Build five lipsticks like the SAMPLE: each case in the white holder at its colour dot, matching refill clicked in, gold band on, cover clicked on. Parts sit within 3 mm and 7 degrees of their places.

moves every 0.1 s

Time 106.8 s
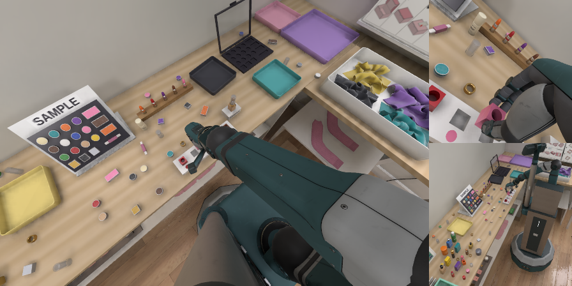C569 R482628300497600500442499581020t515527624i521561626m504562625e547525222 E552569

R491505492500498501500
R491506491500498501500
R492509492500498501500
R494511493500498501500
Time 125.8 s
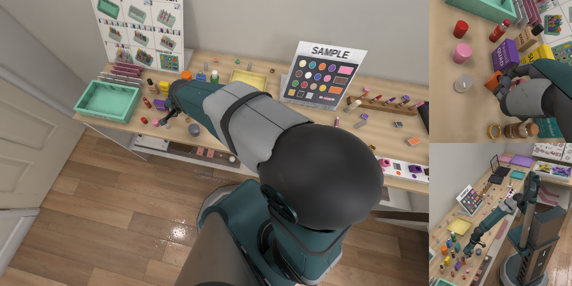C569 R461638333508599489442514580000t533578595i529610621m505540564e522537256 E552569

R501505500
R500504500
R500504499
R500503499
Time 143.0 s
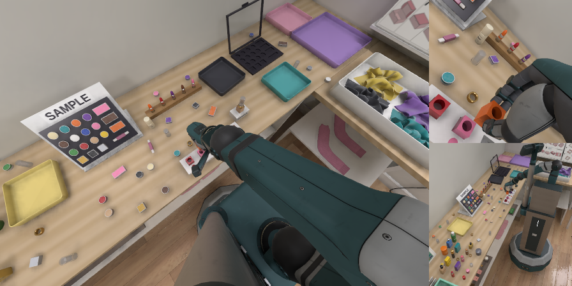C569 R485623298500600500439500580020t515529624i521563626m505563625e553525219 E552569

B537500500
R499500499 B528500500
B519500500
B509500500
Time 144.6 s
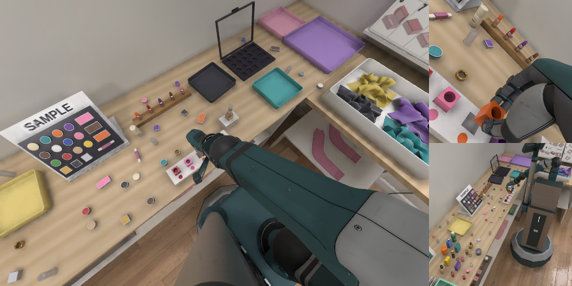C569 R484630295500600501436499577020t516528625i521563626m505562625e550525219 E552569

R500512496
R500510498
R499509499501499500500
R499508500
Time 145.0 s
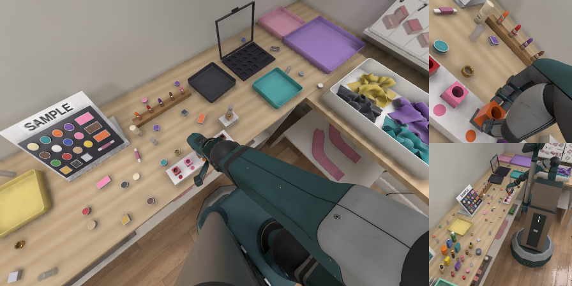C569 R484634294500600502436499577020t516528625i521563626m505562625e548525221 E552569

R499507500
R500505500
R500503500
hold
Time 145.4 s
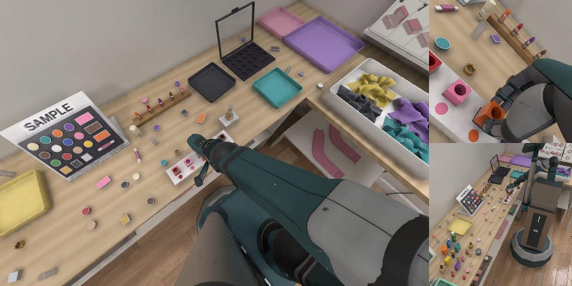C569 R484636294500600502436498577020t516528625i521563626m505562625e546525223 E552569

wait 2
R500501500
R501503501500501500500
R501504501t500516495m500493497
R500504501
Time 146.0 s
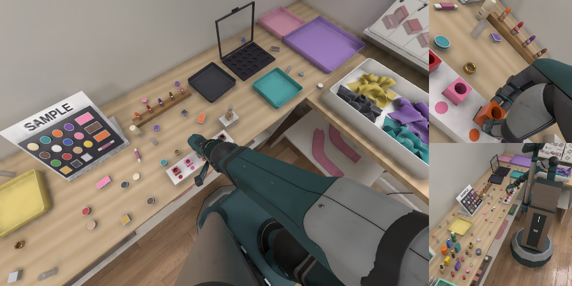C569 R484637295500600502436499577020t516528625i521563626m505562625e546525224 E552569

R500505500
R500505500
R500505500
R500505500
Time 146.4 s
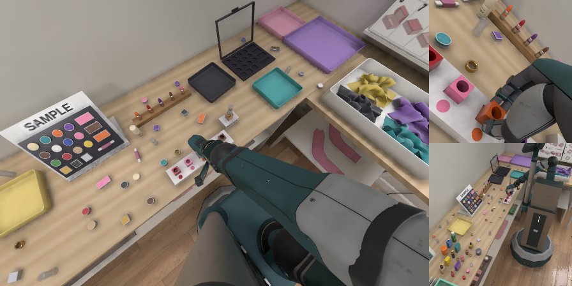C569 R484639295500600502436499577020t515528624i521563626m504562625e544525225 E552569

R500504500
R500503500
R500503500
R500503499500500500500
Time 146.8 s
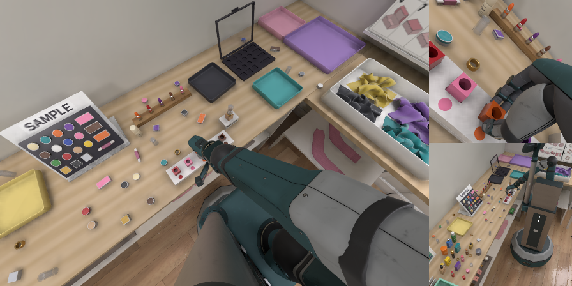C569 R484641295500600502436498577020t515528624i521563626m504562625e543525227 E552569

R500500500
hold
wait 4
Rt500515496i500492497
Rt500507499i500496499m500496499
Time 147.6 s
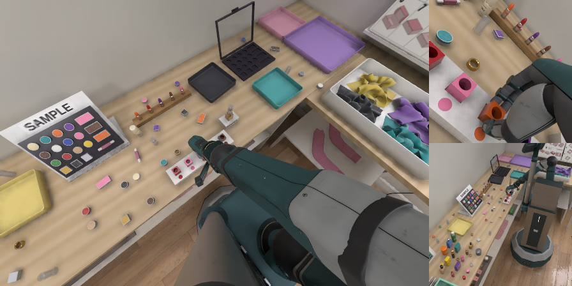C569 R484641295500600502436498577020t515528624i521563625m504562625e543525227 E552569

Rt500499500i500501500m500501500
Rt500498500i500503500m500503500
Rt500496500i500505500m500504500
Rt500493500i500509500m500508500
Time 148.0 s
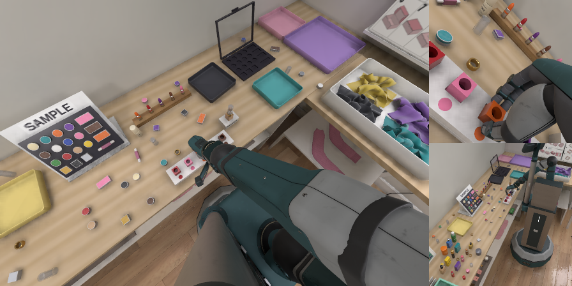C569 R484641295500600502436498577027t515525625i521567625m504566625e543525227 E552569

Rt500495500i500507500
Ri500504500
Rt500500499
hold
Rt500501500
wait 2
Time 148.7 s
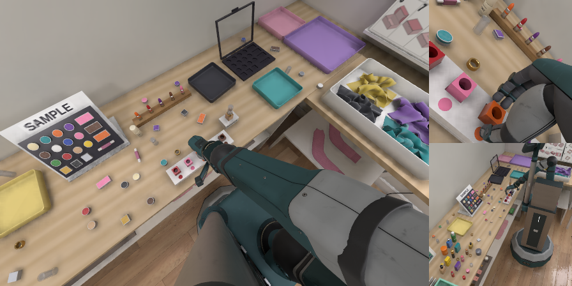C569 R484641295500600502436498577036t515522624i521573626m504572625e543525227 E552569

R500499500t500501500i500498500m500499500
R500496500t500503500
R500493500t501508499i500494499m500498500
R501489499t500503500i500498500m500499500
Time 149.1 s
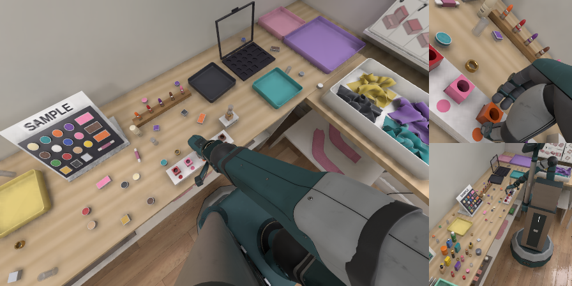C569 R484639295500600502436498577029t516526624i521569625m504571625e544525226 E552569

R501486499t500507499i499494499m500497500
R500482500t499497500i500501500m500499500
R498480501
R494478503t500496501
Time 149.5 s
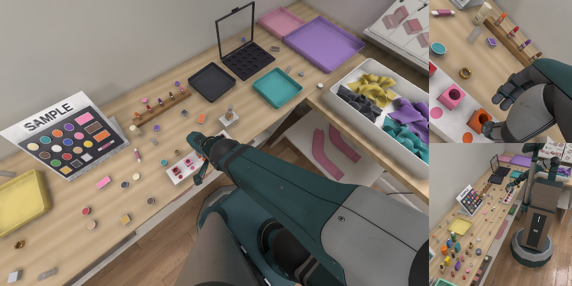C569 R483631295500600502436498577029t515525624i521569625m504569625e548525221 E552569

R488478506500499500500
R480485512500498500500
R473493517500497500500
R468497521500497500500
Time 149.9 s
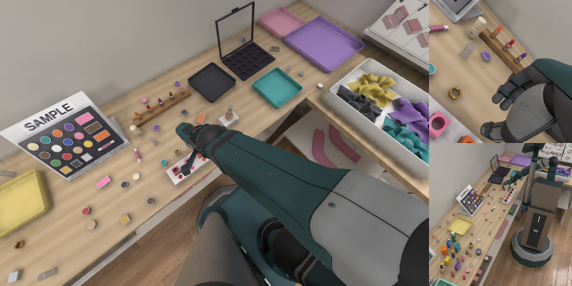C569 R475626301500600502434499575030t515524625i521569625m504569625e546525224 E552569

R465498522500497500500
R464499522500497500500
R462500521500497500500
R462500520500498501500
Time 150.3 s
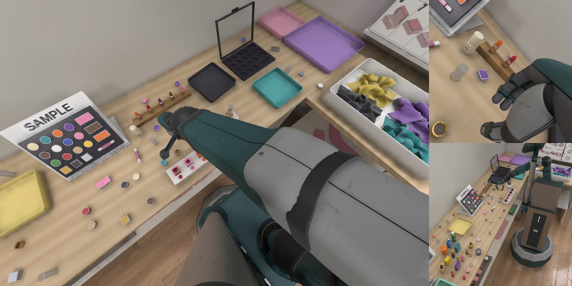C569 R459626310501600501431500572030t515524625i521569625m504569625e535527235 E552569

R463499520500498501500
R463498520500498501500
R462499521500498501500
R462500521500498501500
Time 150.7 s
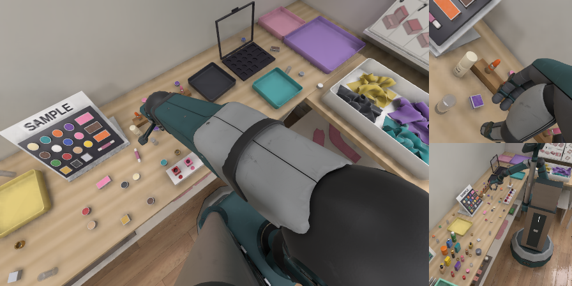C569 R444625319500600500429500570030t515524625i521569625m504569625e524532245 E552569

R463501520
R463501520500498501500
R464500521
R466500521
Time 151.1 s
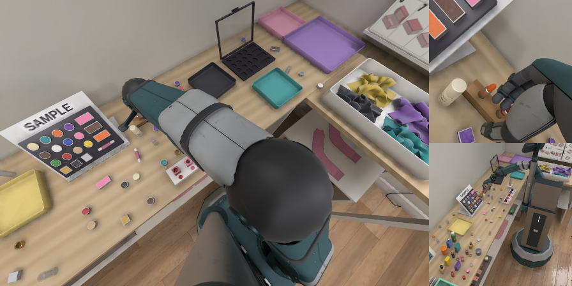C569 R429625328500600500427500569030t515524625i521569625m504569625e513540254 E552569

R468500519500499501500
R472504515
R476508512501499500500
R485514508501499500500
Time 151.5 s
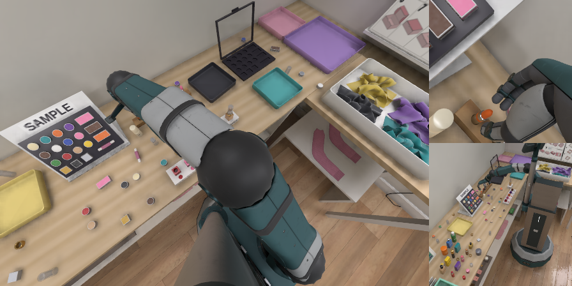C569 R417628334500600500426501567030t515524625i521569625m504569625e505549260 E552569

R492518504
R498519501
R500517500
R501513500
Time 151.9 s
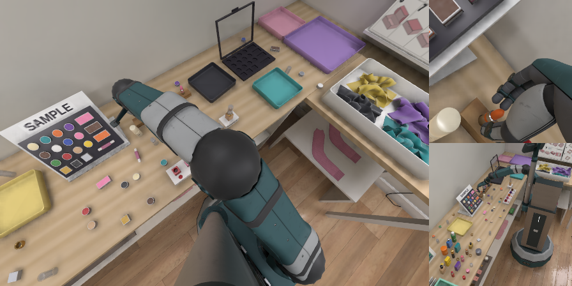C569 R416635335500600500426500567030t515524625i521569625m504569625e502552263 E552569

R501509500
R501505500
R500503500
hold
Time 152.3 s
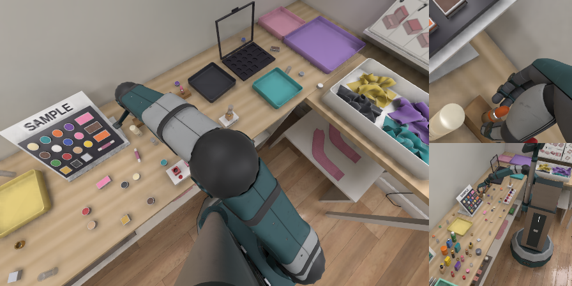C569 R416638335500600500426500567030t515524625i521569625m504569625e501553263 E552569

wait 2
Rt500506499i500496500m500496500
hold
Rt500506500i500496500m500496500
Ri500496500m500496500
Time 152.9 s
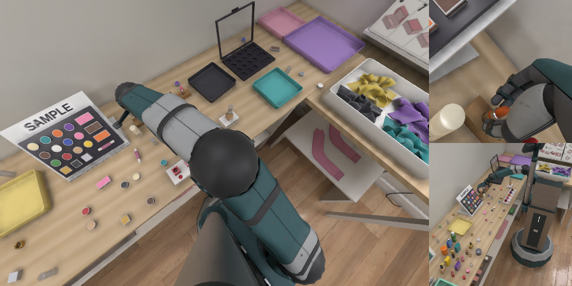C569 R416638335500600500426500567021t515530624i521565625m504566625e501553263 E552569

Rt500503500i500496500m500496500
Rt500504500i500496500m500496500
Rt500504500i500496500m500495500
Rt500504500i500496500m500495500
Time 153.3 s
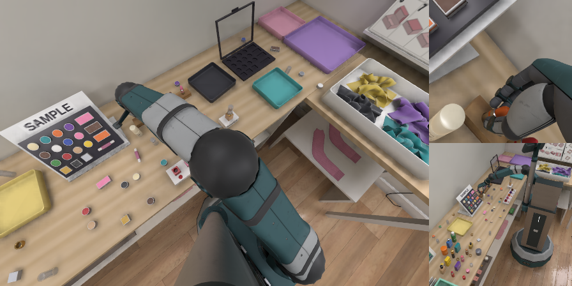C569 R416638335500600500426500567012t515533624i521561625m504561625e501553263 E552569

Rt500502500i500496500m500498500
Rt500499500i500496500m500501500
R500500500500500500500i500495500
Rt500509497i499496498m500496498
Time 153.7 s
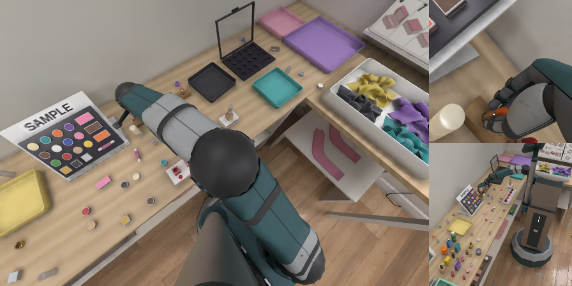C569 R416637335500600500426500567011t515533625i521557626m504560626e501553263 E552569

Rt501518495i499493497m500493498
Rt501513496i499497498m500495499
Rt501513496i500495498m500495498
Rt501513495i500493497m500493497
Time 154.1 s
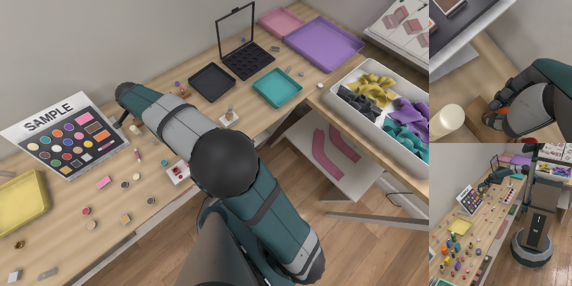C569 R416638335500600500426500567006t516537624i521556625m504560626e501553263 E552569

Rt501514495i500492497m500492497
Rm501491496
hold
R500499500i499494498
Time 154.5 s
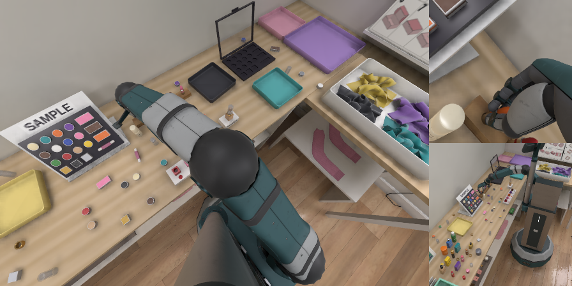C569 R416638335500600500426500567005t516538624i522554624m504560626e501553263 E552569

R500497500
R501494500
R501491499
R501487499
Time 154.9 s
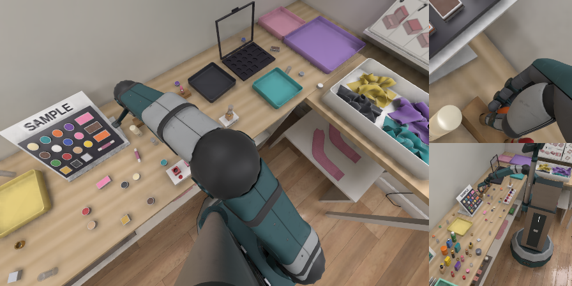C569 R417636335500600500426500567005t516537624i521554624m504560626e502552263 E552569

R500483499
R501480499
R502477499
R507478495
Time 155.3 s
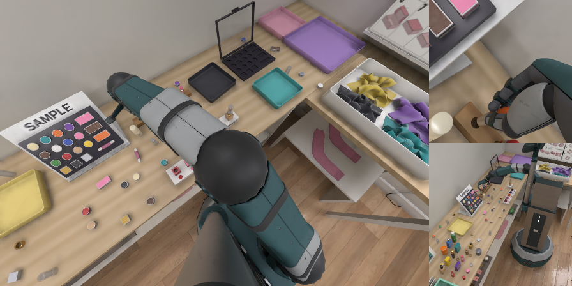C569 R417628335500600500426500567005t516537624i521554624m504560626e504550261 E552569

R514482490
R523488485500501500500
R531494482
R535497480500502500500t499513495i499495498m501490496
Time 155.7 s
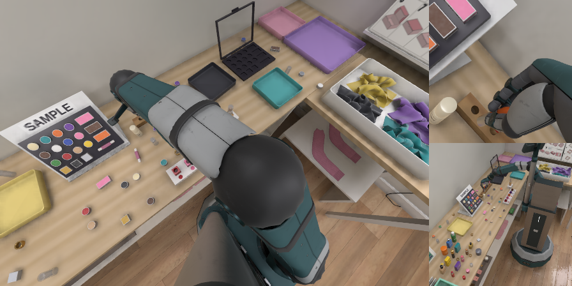C569 R426622329500600500427499568005t516537624i521554624m504560626e511542255 E552569

R536498479t500516494i499493497m501490495
R536499478499502499500t500518493i499492497m500489495
R535500477t501520492i499491496m500488494
R535501477499502499500
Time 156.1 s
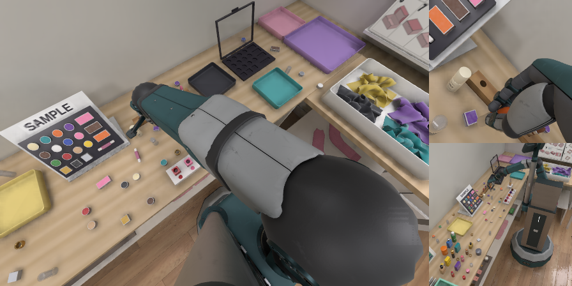C569 R441622320500600500428500570004t516538624i521554624m503560626e522533246 E552569

R536501477m501488494
R536500478500502500500
R535499479500502500500
R535499481500502499500
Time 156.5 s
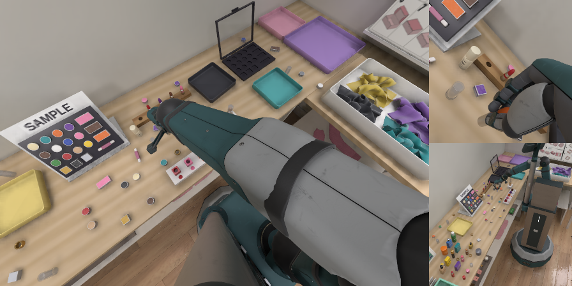C569 R455622310499600501430499572003t516538624i521553624m503560625e533528236 E552569

R535500481499502499500
R534500481499503499500
R533500481499503499500
R531500482500503499500
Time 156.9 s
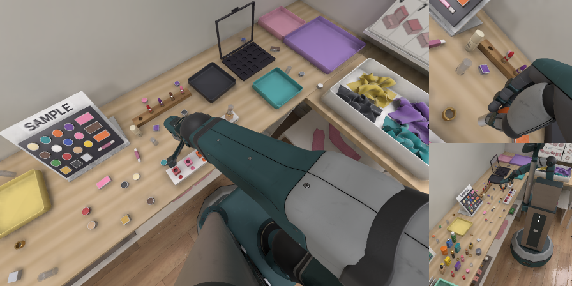C569 R469622302500600500433500574003t516538624i521553624m503560625e543525227 E552569

R528501483500502500500
R525502485500502500500t500519492m502487494
R523503487499502499500t499517493i499494497m502488494
R518504491499502499500t498513496i500497499m501489495
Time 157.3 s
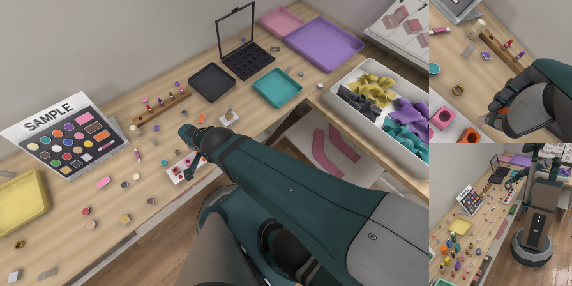C569 R480623295499600500436499577004t516538624i521553624m504560625e551525218 E552569

R513508494
R507511496
R503510498
R501507499
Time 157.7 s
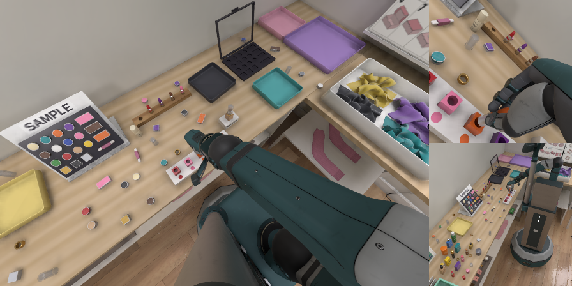C569 R484627293500600500436500577004t515538624i521553624m503560625e551525217 E552569

R500504500
R500502500
R500501500
hold
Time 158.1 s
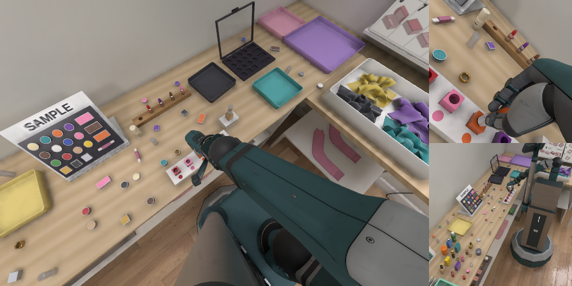C569 R484628293500600500436500577004t515538624i521553624m503560625e551525217 E552569

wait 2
R500500500501499500500
hold
R500500499501498499500
R500500499501498499500
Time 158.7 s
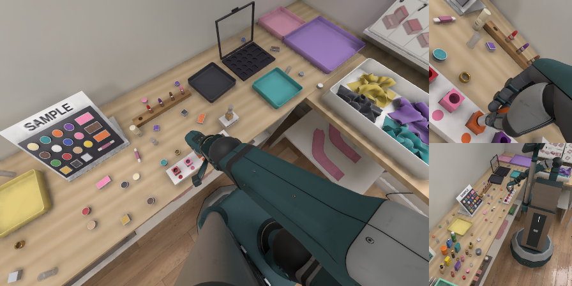C569 R484628293501600501435500576004t515538624i521553624m503560625e551525217 E552569

R499500500502497499500
R499500500502497499500
R499501500
R499501499501498499500
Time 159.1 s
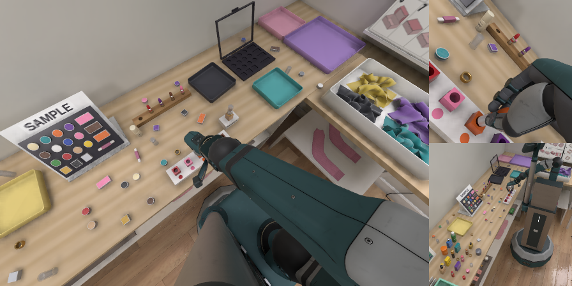C569 R483628293502600503433499574004t515538624i521553624m503560625e551525218 E552569

R499501499501498499500
R500500500501498500500
R500500500501499500500
R500500500501499500500
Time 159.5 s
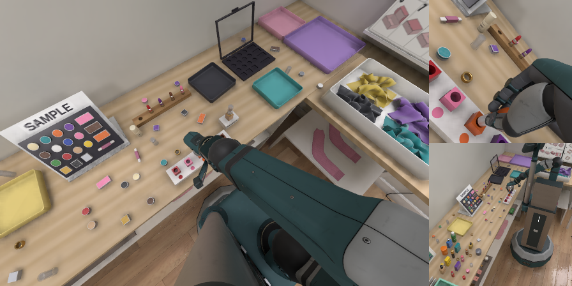C569 R483628293503600505431498572004t515538624i521553624m503560625e551525218 E552569

R500500499
hold
hold
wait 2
R500501500i499498499m502488494
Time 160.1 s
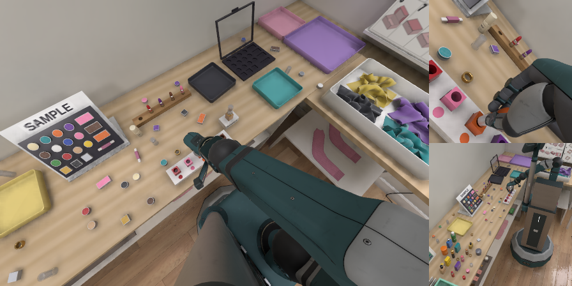C569 R483628293503600505430498572004t515538624i521553624m503560625e551525217 E552569

R500502500
R500503500
R500503500
R500503500
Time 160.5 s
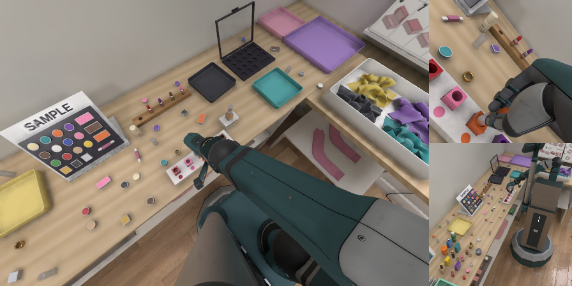C569 R483629293502600505430498572005t515537624i521554624m505560625e550525218 E552569

R500503499
R500503499
R500503500
R500503500
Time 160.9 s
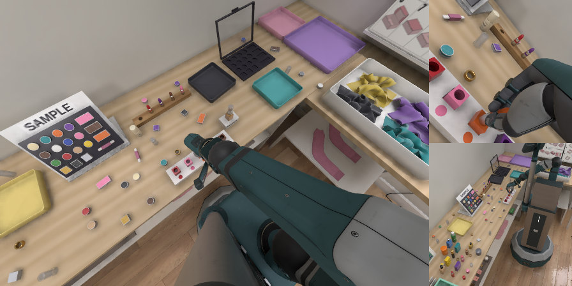C569 R483631293502600505430498572005t515537624i521554624m505560625e550525219 E552569

R500504500
R501504500
R501504500
R500503500
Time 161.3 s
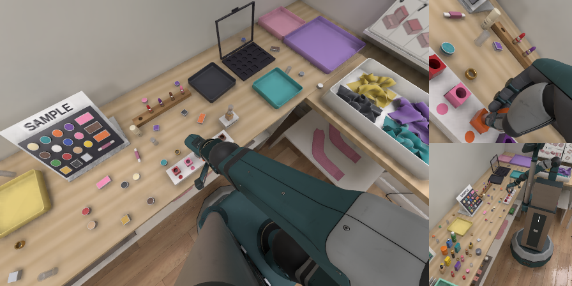C569 R483632293503600505430498572005t515537624i521554624m505560625e549525220 E552569

R499503500
R500503500
R500503500
R500502500
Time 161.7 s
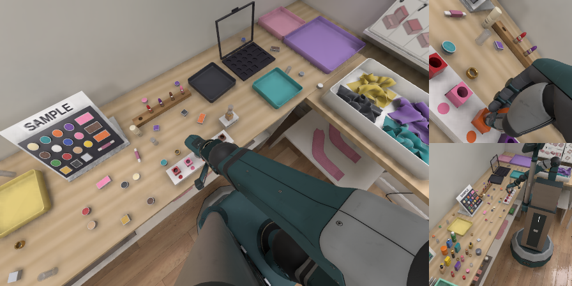C569 R483634293502600505430498572005t515537624i521554624m505560625e548525221 E552569

R499502500t499515494i500498500
R500500500t499518492i500496499m500487493
Rt499519492
Rt499518493m500486493
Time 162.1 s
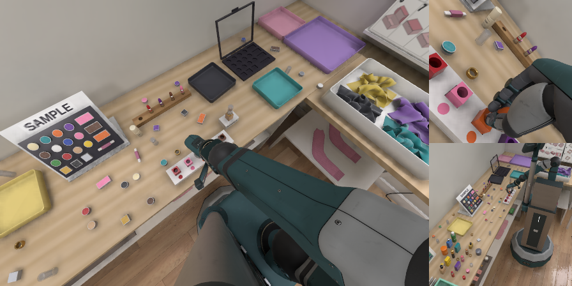C569 R483634293502600505430498572004t515538624i521553624m504560625e548525221 E552569

hold
hold
hold
Rt498513495i499498499m502488494
R501500500
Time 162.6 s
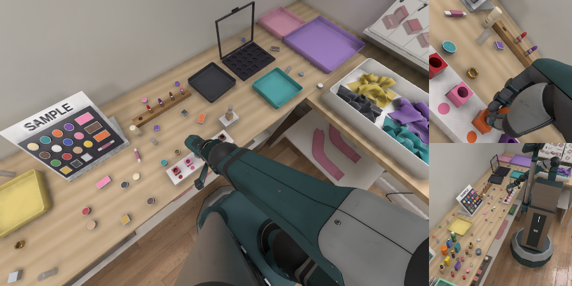C569 R483634293502600505430498572004t515538624i521553624m503560625e548525221 E552569

R501501500
Rt498513495
hold
R500501500
R500502500
Rt498514495
